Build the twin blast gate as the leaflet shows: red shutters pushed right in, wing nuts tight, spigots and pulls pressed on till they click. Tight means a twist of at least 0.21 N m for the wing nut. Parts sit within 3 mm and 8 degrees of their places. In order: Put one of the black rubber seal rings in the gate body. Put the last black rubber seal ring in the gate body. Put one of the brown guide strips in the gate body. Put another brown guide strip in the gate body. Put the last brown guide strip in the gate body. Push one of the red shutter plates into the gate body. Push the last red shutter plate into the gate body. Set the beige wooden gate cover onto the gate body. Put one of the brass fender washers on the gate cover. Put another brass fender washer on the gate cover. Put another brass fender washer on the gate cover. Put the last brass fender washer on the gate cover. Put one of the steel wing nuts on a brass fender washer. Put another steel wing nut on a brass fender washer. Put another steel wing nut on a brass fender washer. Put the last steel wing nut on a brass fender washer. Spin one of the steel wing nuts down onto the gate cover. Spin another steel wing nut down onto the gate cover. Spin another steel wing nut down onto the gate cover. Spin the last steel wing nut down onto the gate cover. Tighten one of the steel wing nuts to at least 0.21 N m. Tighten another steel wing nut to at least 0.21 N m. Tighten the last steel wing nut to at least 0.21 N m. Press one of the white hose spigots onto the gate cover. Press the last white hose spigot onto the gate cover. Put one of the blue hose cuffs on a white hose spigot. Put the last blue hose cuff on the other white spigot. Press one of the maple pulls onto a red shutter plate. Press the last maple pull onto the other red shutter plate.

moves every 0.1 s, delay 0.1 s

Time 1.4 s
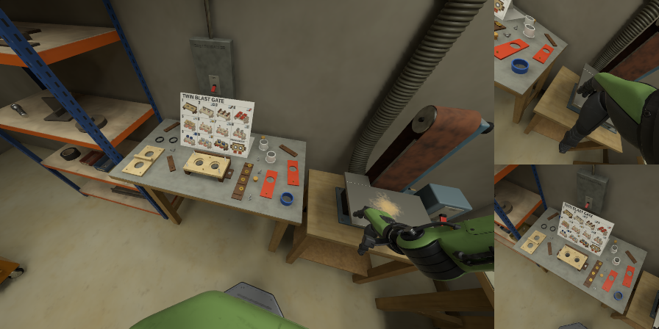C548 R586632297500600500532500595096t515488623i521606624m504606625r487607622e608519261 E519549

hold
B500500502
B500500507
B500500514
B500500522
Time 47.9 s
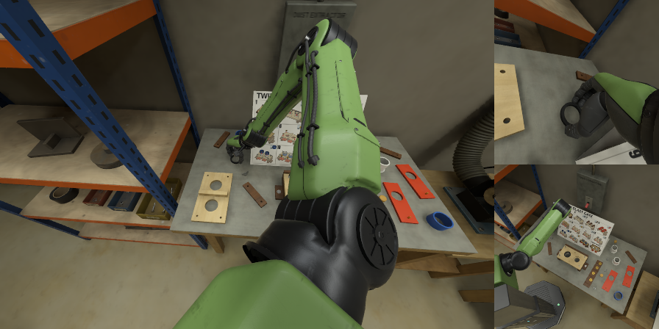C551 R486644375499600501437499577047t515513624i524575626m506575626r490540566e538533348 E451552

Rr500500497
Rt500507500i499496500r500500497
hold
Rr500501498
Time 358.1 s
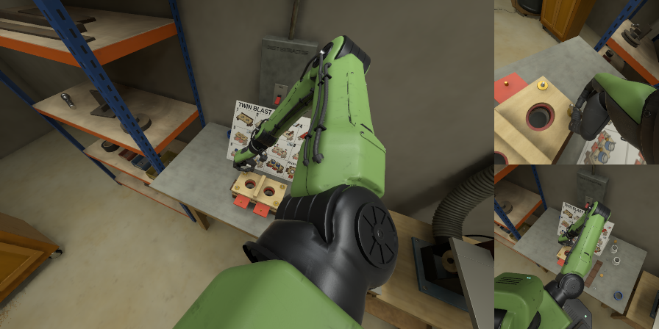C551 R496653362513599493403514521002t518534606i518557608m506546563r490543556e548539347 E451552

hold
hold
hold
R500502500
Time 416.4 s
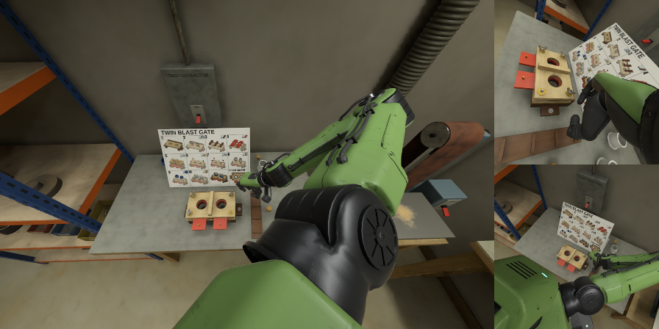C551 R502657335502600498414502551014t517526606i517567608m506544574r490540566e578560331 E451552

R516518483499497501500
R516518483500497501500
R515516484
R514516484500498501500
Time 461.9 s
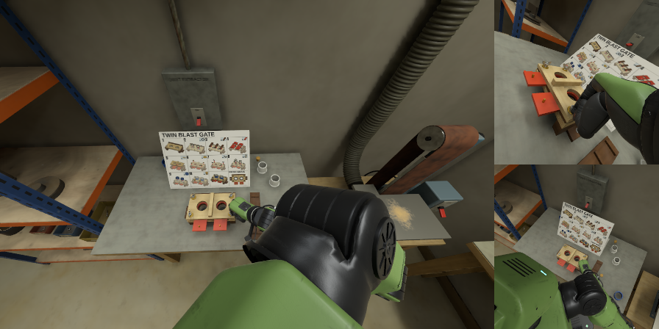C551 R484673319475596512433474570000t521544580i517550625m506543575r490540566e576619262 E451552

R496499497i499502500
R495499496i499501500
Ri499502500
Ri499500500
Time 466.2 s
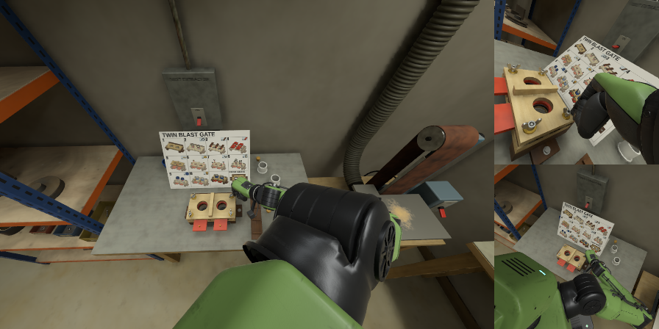C551 R486666340472595516435469570000t521544580i518548624m506543575r490540566e582611286 E451552

R499511502
R499511500501500500500
R499510500
R499508500
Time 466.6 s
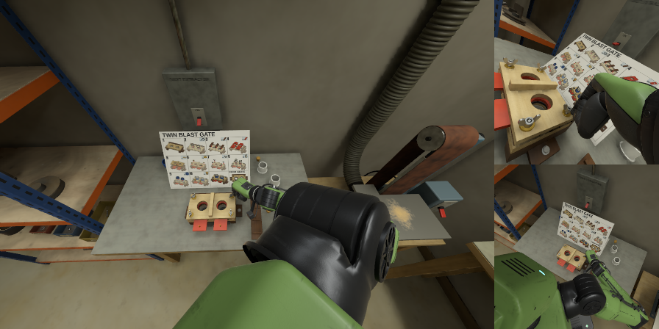C551 R486670342471594518436467569000t521544580i518548624m506543575r490540566e579614284 E451552

R499506500
R500503500500500500500
hold
R500500499
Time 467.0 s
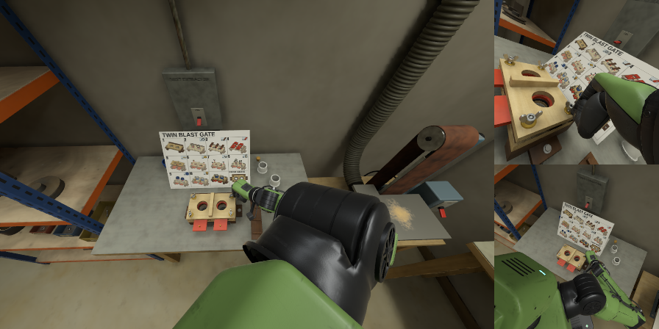C551 R485672342471594518436467570000t521544580i518548624m506543575r490540566e578616282 E451552

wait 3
R498499498
R496498496
R494499496
R492500496
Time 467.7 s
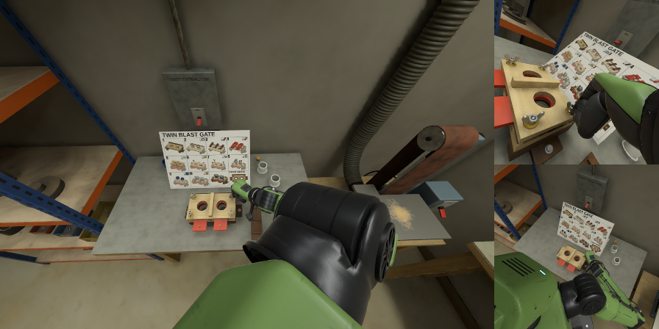C551 R485672341471594518436467570000t521544580i518548624m506543575r490540566e577617281 E451552

R491500497501501500500
R491499498
R491499501
R491499504501501501500
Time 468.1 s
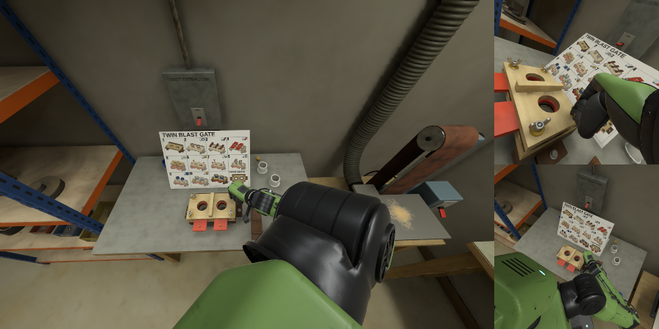C551 R481672340471594519437467570000t521544580i518546624m506543575r490540566e574620278 E451552

R492500507i499503501
R494500508501501500500i499505502
R496500510
R499500511501501500500
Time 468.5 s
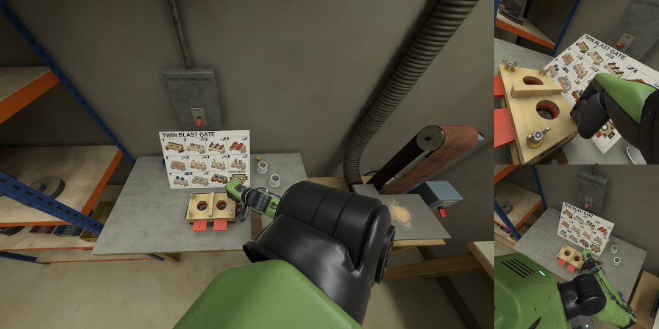C551 R478672342471593521438465571000t521544580i518543623m506543575r490540566e570623278 E451552

R502501510i499506502
R505501508i498506502
R507501507i498506502
R509501505500499500500
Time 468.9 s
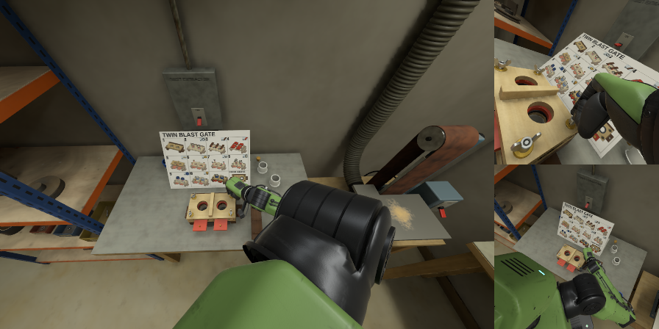C551 R479672346471593522439464571000t521544580i517548625m506543575r490540566e570622281 E451552

R510501502
R511501500499499500500
R509500497499499500500
R508500495499499499500i500498500
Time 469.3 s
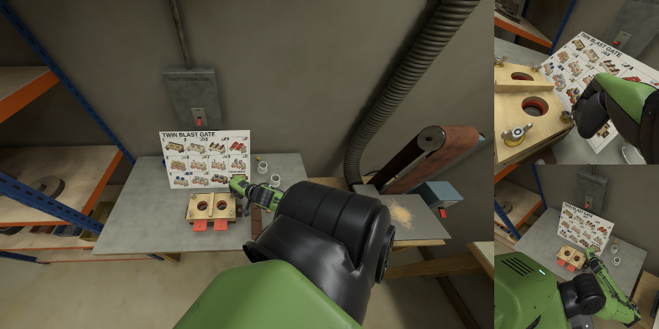C551 R483672347470593521438465570000t521544580i516553626m506543575r490540566e574619283 E451552

R506499493499499499500
R504499491499499500500
R501499490499499500500i500496499
R498499490499500500500i500495499
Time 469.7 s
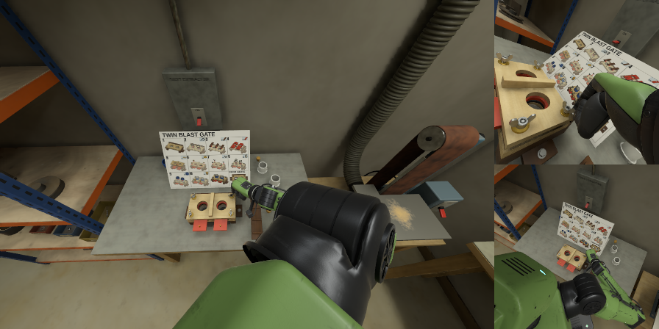C551 R485672344471594519437466570000t521544580i516555626m506543575r490540566e577616283 E451552

R495499490i501494498
R492499491
R488499491501500501500i501491498
R485499490i502489497
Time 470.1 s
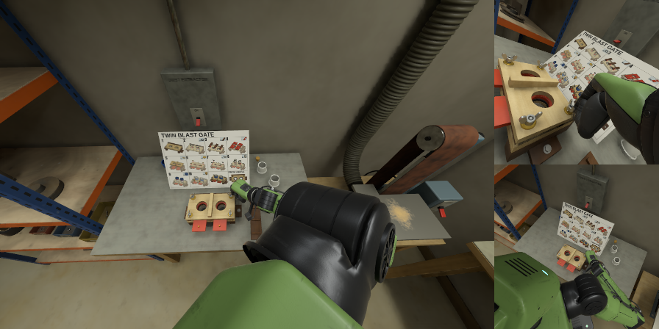C551 R484672341472594518437467570000t521544580i516556627m506543575r490540566e575617280 E451552

R482499489501500501500i502488497
R480499489501500501500
R479499490502500502500i502489496
R479499490
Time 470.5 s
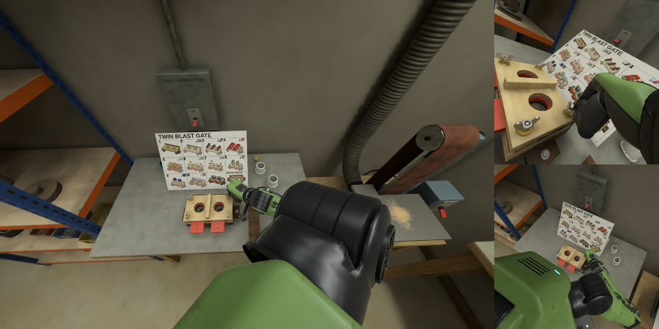C551 R479673340472594519437467571000t521544580i517549625m506543575r490540566e567622275 E451552

R481500490i501495498
R488503494501501499500i500499500
R494499491501500501500i500501500 B500500500
hold
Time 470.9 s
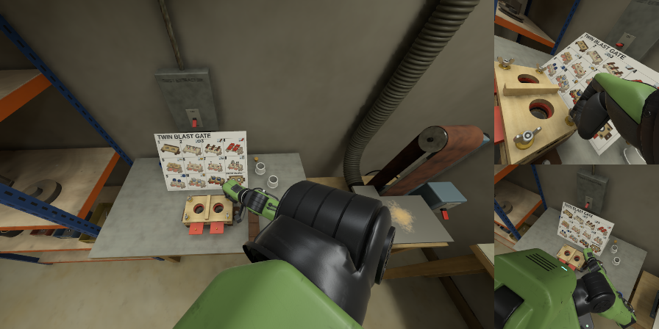C552 R474672338472594521437466570000t521543581i518543623m506543575r490540566e562625271 E451552

Ri499500500
Ri500501500
Ri500501501
R493500496500501502500i500499500
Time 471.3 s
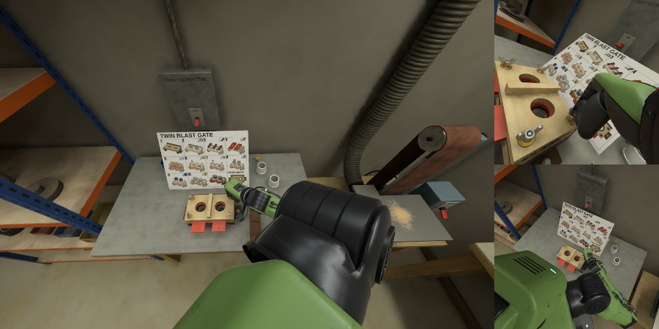C551 R477671341473594521437466570000t521544580i518545624m506543575r490540566e567623276 E451552

R496499499499501503500
R499499502498501504500i500499500
R501495503498501504500
R503491502499500502500
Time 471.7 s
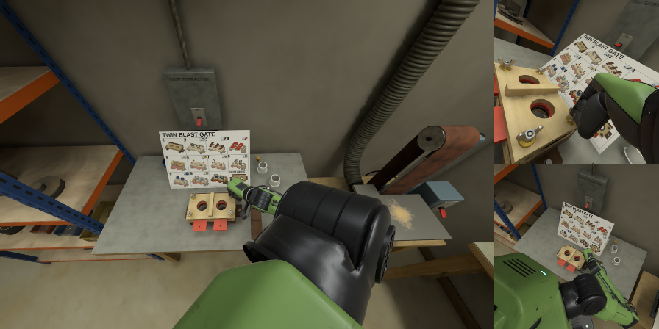C551 R480671343470593520438465571000t521544580i518545623m506543575r490540566e573620281 E451552

R505490498499499500500i499503501
R506492495
R506497494498499500500
R505500494
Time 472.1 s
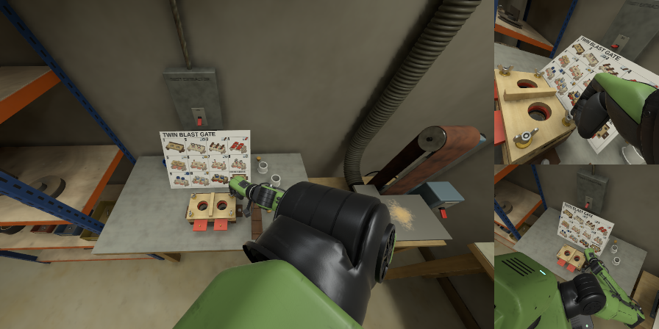C551 R482668343469593519438465571000t521544580i517546624m506543575r490540566e577616284 E451552

R502501496i500501500
hold
hold
R500500499i500499500
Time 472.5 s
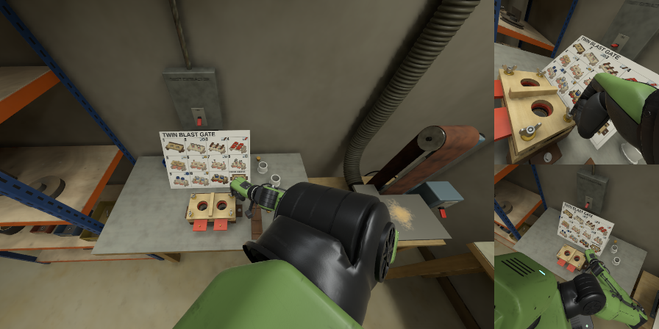C551 R484668341469593517438466571000t521544580i517547624m506543575r490540566e579615284 E451552

R500503496i500498500
R500506494i500499500
R499508494i500501500
R497509496501500500500
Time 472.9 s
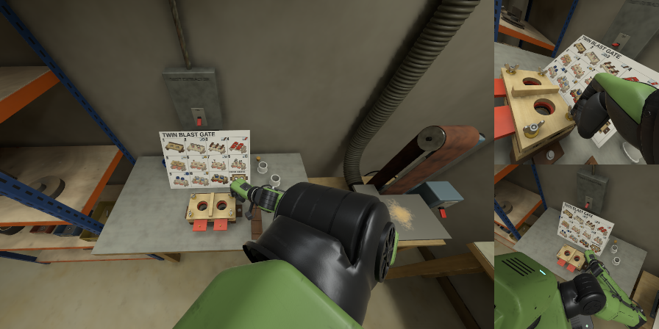C551 R484669340469594516438467571000t521544580i517547624m506543575r490540566e578616282 E451552

R496507498
R496505499
R494503501501501500500i500502501
R492501502
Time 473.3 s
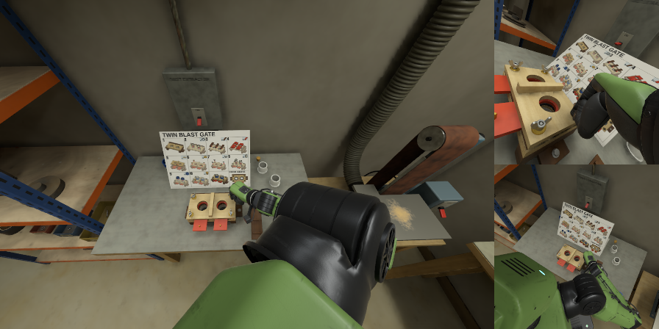C551 R483672339469593517438466571000t521544580i518546624m506543575r490540566e575619278 E451552

R492499503501501500500
R492499504501501500500
R493499505501501500500
R494500506
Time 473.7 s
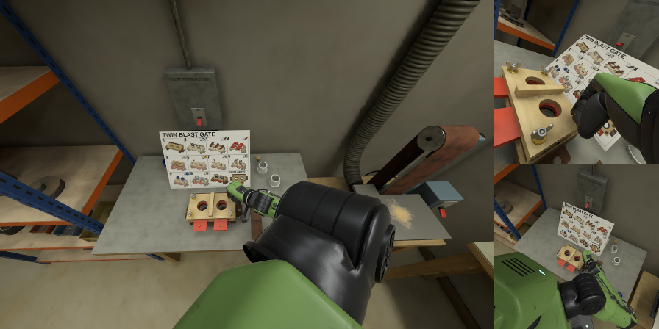C551 R479672340469593519439465571000t521544580i518548625m506543575r490540566e571622277 E451552

R497501507501501500500i499501500
R498501508i499503501
R500501508
R502501507
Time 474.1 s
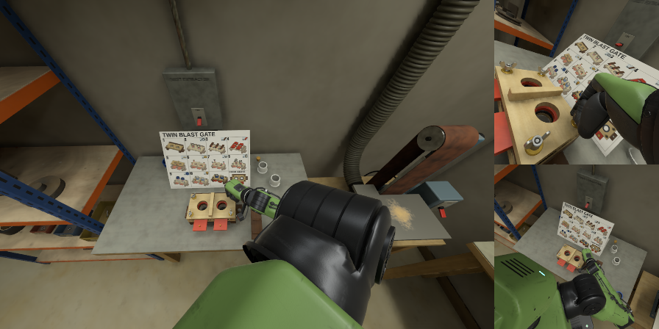C551 R477673343469593521440464571000t521544580i518545624m506543575r490540566e569623278 E451552

R505501506i499504501
R506500505i499505502
R508501504
R510501504
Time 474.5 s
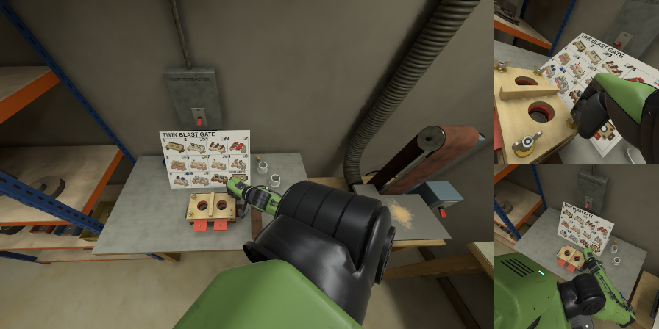C551 R479673345469593521440464571000t521544580i517546624m506543575r490540566e570622281 E451552

R512501503499499500500i499503501
R512501500499499500500
R511501498499499500500i500501500
R509501496499499500500
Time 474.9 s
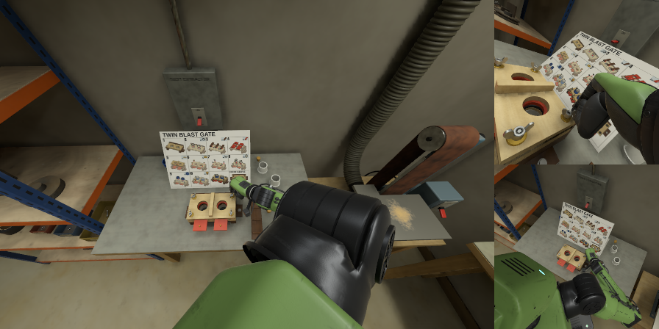C551 R482673346469593520439464571000t521544580i516552626m506543575r490540566e575618283 E451552

R508501495499499499500i500498499
R506500494499499499500i500498499
R504500493499499500500i500498499
R502500493
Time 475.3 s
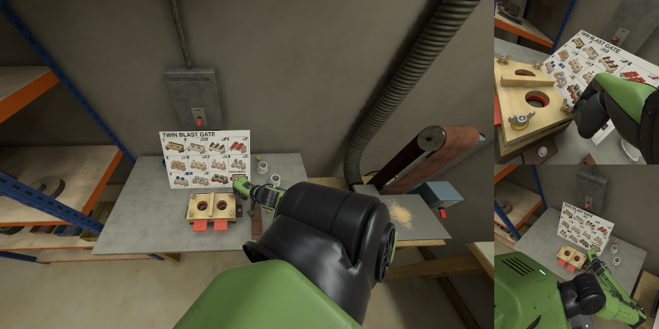C551 R486673344469593518438466571000t521544580i517550625m506543575r490540566e578615284 E451552

R499499492
R496498491500500500500
R494499493i499502501
R492499494
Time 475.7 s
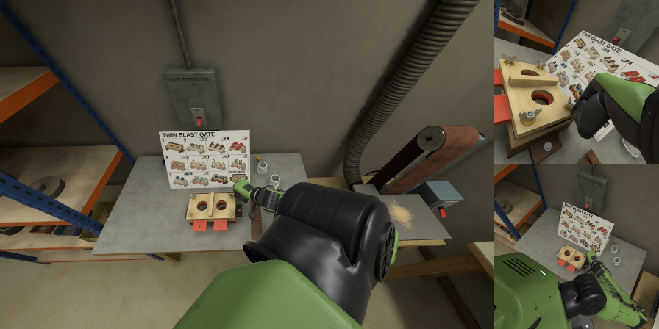C551 R486673341469594516437467571000t521544580i518546624m506543575r490540566e578615282 E451552

R491499496i499502501
R489499498501500500500i499505502
R489499500501501500500
R489499501501501501500i499506502
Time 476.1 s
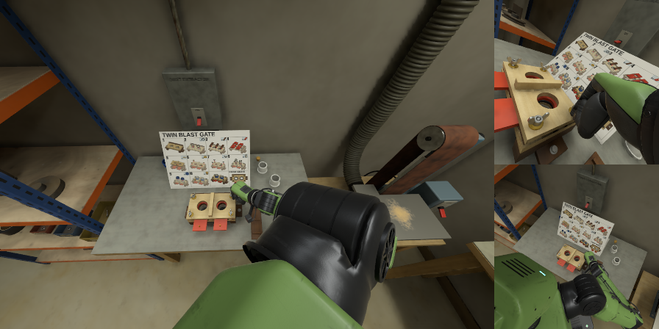C551 R483673340469593518438466571000t521544580i518544623m506543575r490540566e576618279 E451552

R489499503501501501500
R489499504i499506502
R490499505501501500500i499506502
R492499506501501500500
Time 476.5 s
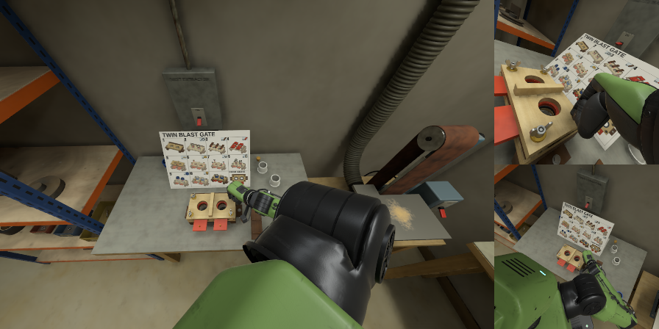C551 R479673340469593519439465571000t521544580i518545624m506543575r490540566e571622277 E451552

R494499507i498508502
R497499508
R500500508501500500500i499504501
R502500507i499506502
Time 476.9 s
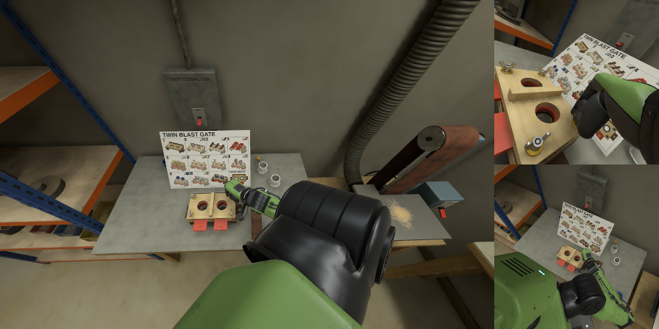C551 R477673343469593521440464572000t521544580i517548625m506543575r490540566e569623278 E451552

R504501506i499505502
R506501506i499504501
R508501504i500501500
R509501502i499500500
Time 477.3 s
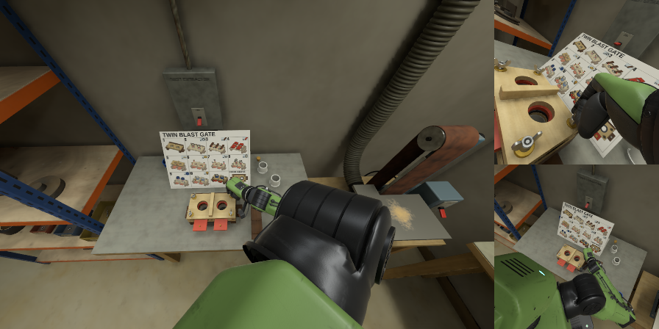C551 R479673346469593521440464571000t521544580i517551626m506543575r490540566e570622281 E451552

R510501501499499500500i500501500
R511501500i499500500
R510500499499499500500i500498499
R510500497498499500500
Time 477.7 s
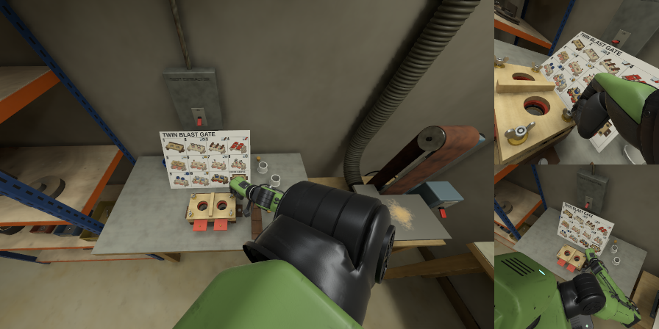C551 R483673346469593520439464571000t521544580i517551625m506543575r490540566e574619283 E451552

R508500496i500498499
R506501494499499500500
R504500493i500496499
R502500493499499499500i501495499
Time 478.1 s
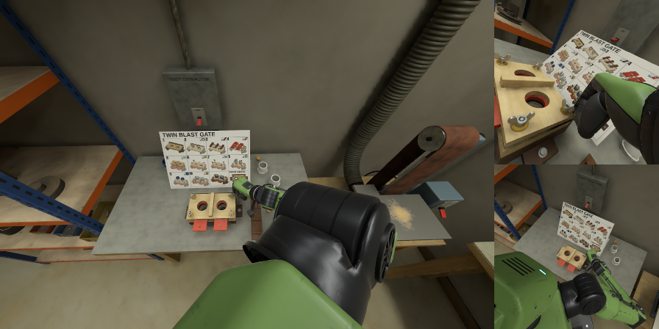C551 R486673344469593518438466571000t521544580i516553626m506543575r490540566e578615284 E451552

R501500494
R500500494
Ri501493498
Ri501493498
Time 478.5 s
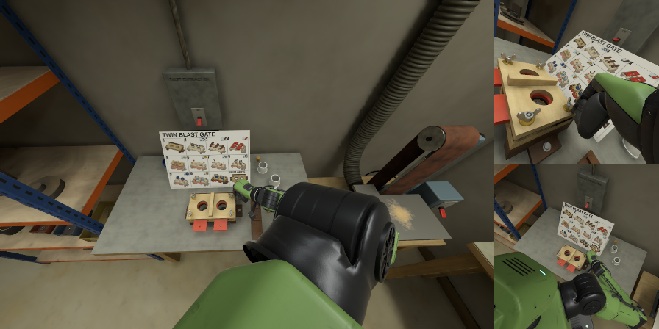C551 R487673342469594517437467571000t521544580i517552626m506543575r490540566e579615283 E451552

Ri501493498
hold
Ri500499500
Ri500501500
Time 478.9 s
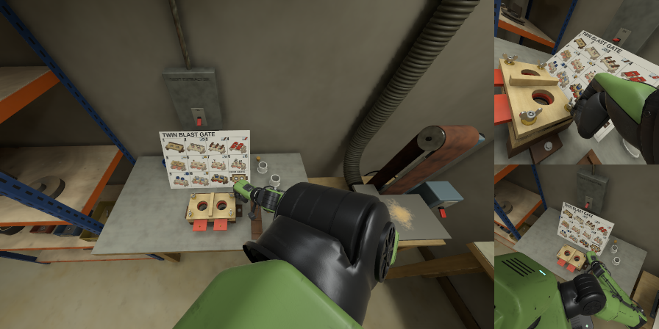C551 R486673342469594517437467571000t521544580i518544623m506543575r490540566e579615283 E451552

R499499500i500502501
R498498499
R495497498i499504501
R493497496500500501500i499503501
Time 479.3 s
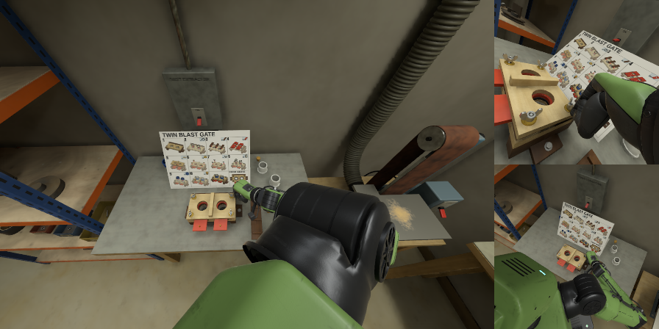C551 R486673341470594517437467571000t521544580i518545623m506543575r490540566e578615282 E451552

R490498495501500501500i499505502
R489498496i499507503
R488498498501501501500
R488499500i499507502
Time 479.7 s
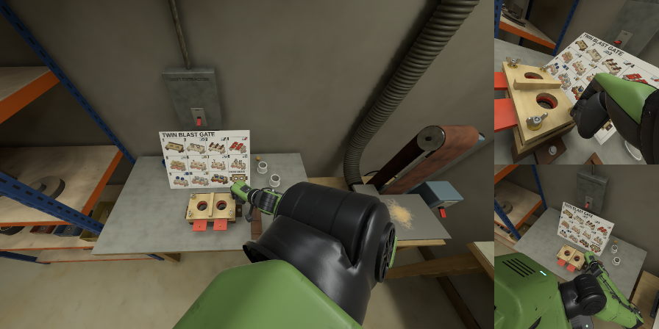C551 R483673340469593518438466570000t521544580i518544623m506543575r490540566e576618280 E451552

R489499501501501500500
R490499502501501500500i499506502
R491500504
R492500506501501500500i499506502
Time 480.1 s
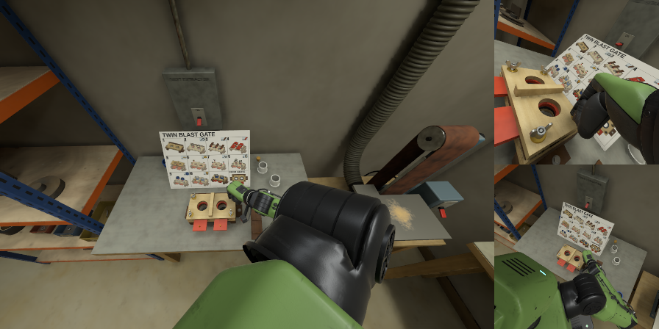C551 R480672340469593519439465571000t521544580i518546624m506543575r490540566e572622277 E451552

R494500507501501500500i498507502
R496499508
R499500508i499504501
R502501507
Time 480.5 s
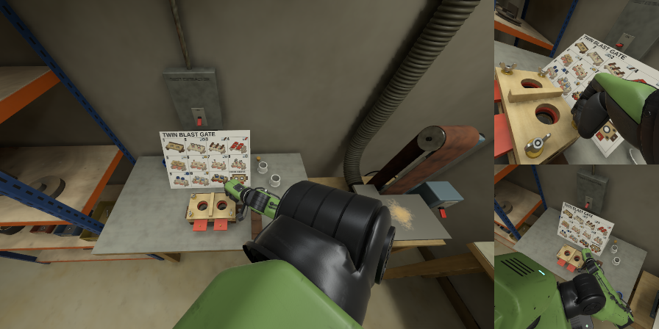C551 R477672343469593521440464571000t521544580i517551625m506543575r490540566e569624278 E451552

R504501506500500500500i500498499
R506500505i500498499
R508501504
R509501503i500499500
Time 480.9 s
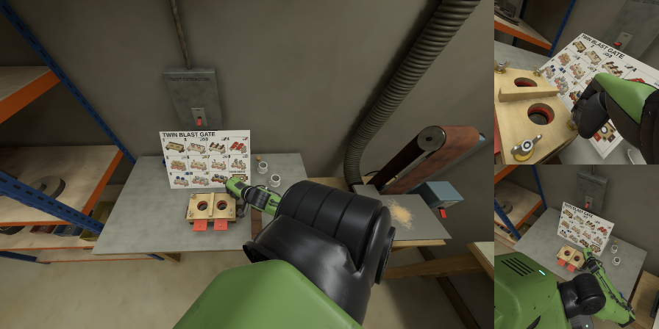C551 R478672346469593521440464571000t521544580i517549625m506543575r490540566e570622280 E451552

R509500502500499500500
R508500501
R508501499499499500500i500501500
R508500498
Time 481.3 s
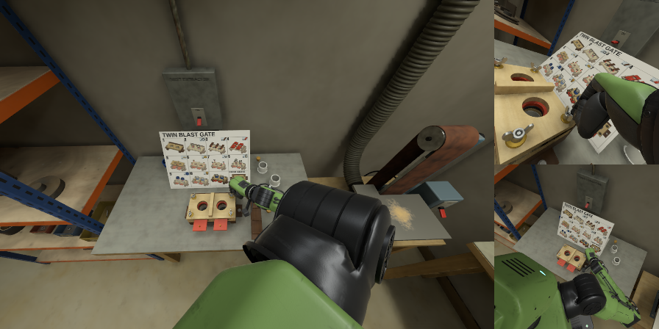C551 R482673347469593520439464571000t521544580i517548625m506543575r490540566e573619283 E451552

R508500496499499500500
R507500495499499500500
R505500494499499500500i500502501
R503499494499499500500
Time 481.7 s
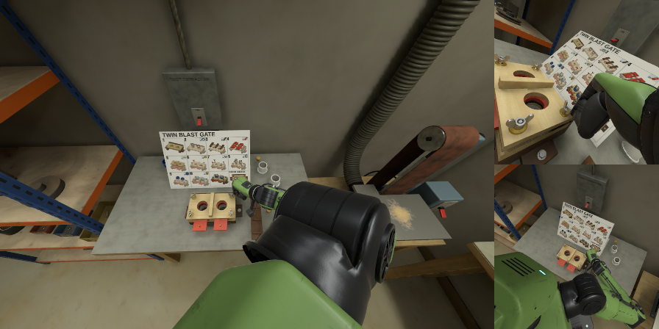C551 R485673345469593518438466571000t521544580i518546624m506543575r490540566e577616284 E451552

R501499494
R500499493
R497499492
R495499492i500499500
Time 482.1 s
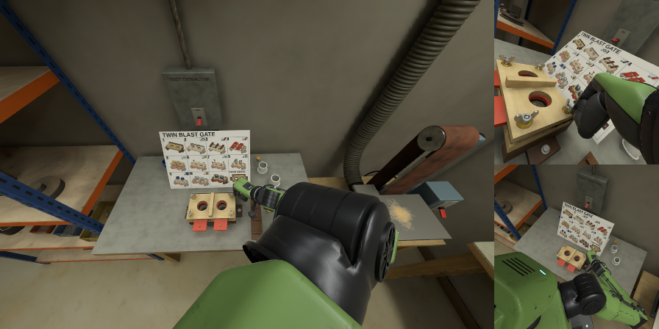C551 R486673342469593517438466570000t521544580i517549625m506543575r490540566e579615283 E451552

R494499493
R492500495i500498499
R491499497501501500500
R490499498i500498499
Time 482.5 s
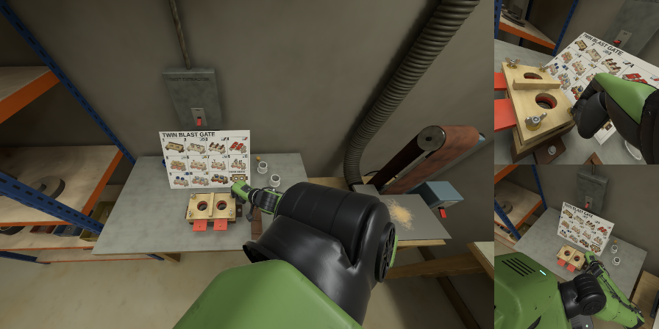C551 R484673340469593517438466571000t521544580i517548625m506543575r490540566e576617280 E451552

R489499499501501500500i499501501
R489500501
R490500502501501500500
R492500504
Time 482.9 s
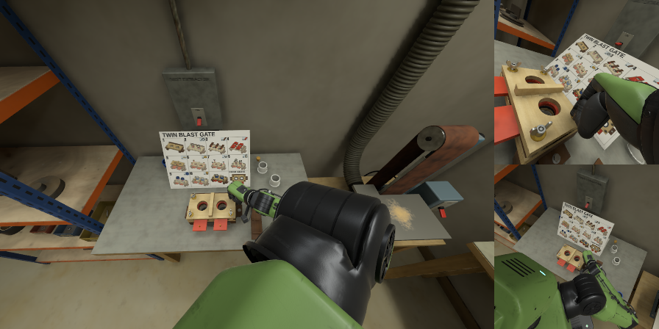C551 R480672340469593519439465571000t521544580i518545624m506543575r490540566e572621278 E451552

R494500506501500500500i499502501
R496501507501500500500
R497500507i499504501
R499500508500501500500i499506502
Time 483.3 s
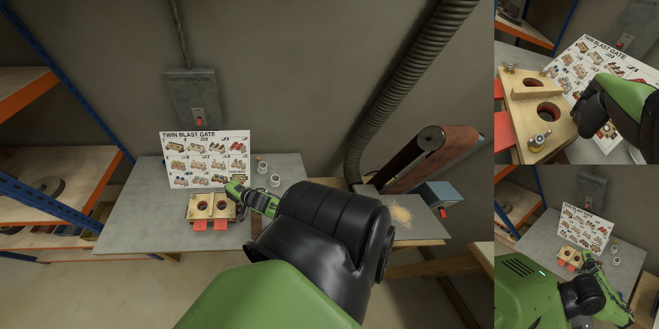C551 R477673342469593520440464571000t521544580i518543623m506543575r490540566e569623277 E451552

R501500508
R503500507501500500500
R504500506
R505501505500500500500
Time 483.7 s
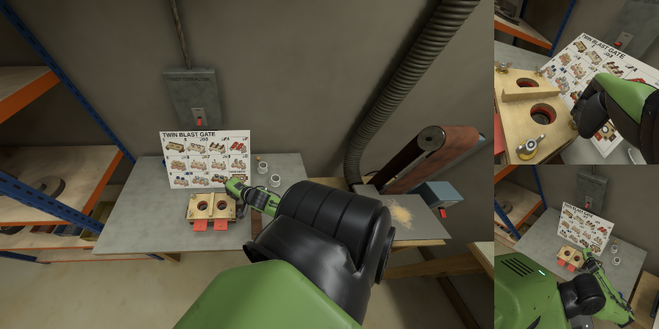C551 R478672345469593521440464571000t521544580i518545624m506543575r490540566e569623280 E451552

R505501503i499504501
hold
R501500501i499504501
hold
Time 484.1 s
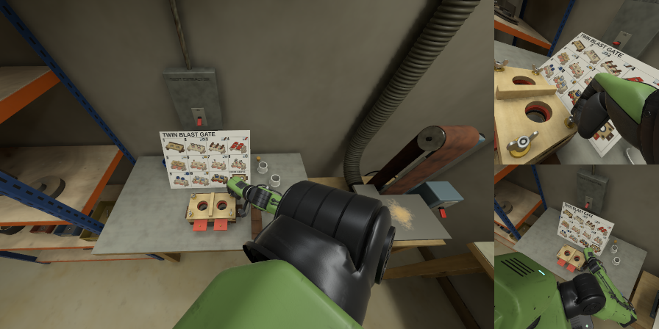C551 R479672346469593521440464571000t521544580i517548624m506543575r490540566e571622281 E451552

hold
R503501500
R505501500
R508501501500499500500i500499500
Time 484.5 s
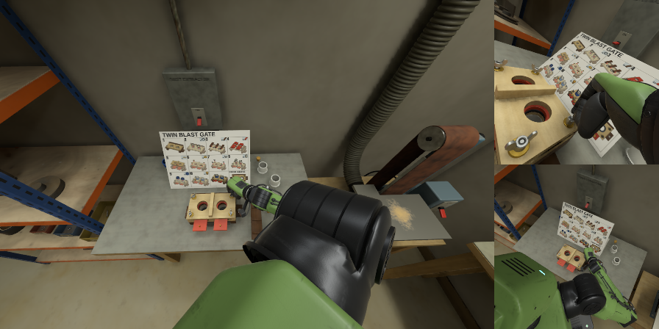C551 R480673346469593521440464571000t521544580i517551625m506543575r490540566e571621281 E451552

R509501501499499500500i500497499
R510501500i500496499
R510500498499499500500i500495498
R509500496499499500500i501494498
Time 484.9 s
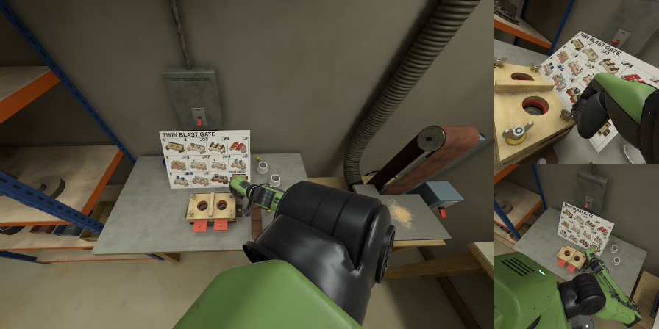C551 R483673346469593520439464571000t521544580i517552625m506543575r490540566e575618283 E451552

R507500495499499500500
R505500494499499500500i501493497
R504499494i501492497
R501499494499500500500i501491497
